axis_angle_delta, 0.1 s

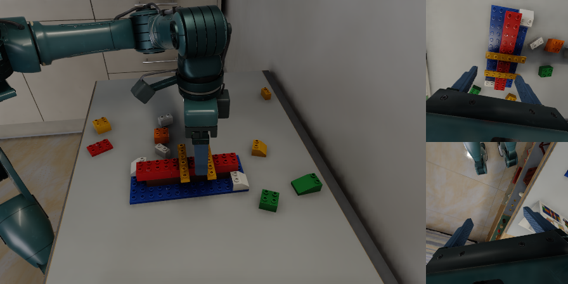R 351 -34 286, 0 0 -100, 0 100 0, 110. L 393 438 102, 0 0 -100, -78 63 0, 82. Base. Camera 691 183 463, -54 52 -66, 68 73 2

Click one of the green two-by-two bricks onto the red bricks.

right position: 0.0 0.0 0.0
left position: 3.8 2.0 -0.2; rotation: 0.03 -0.08 -1.00 5.6; gripper: 5.6
base: 0.0 0.0 0.0
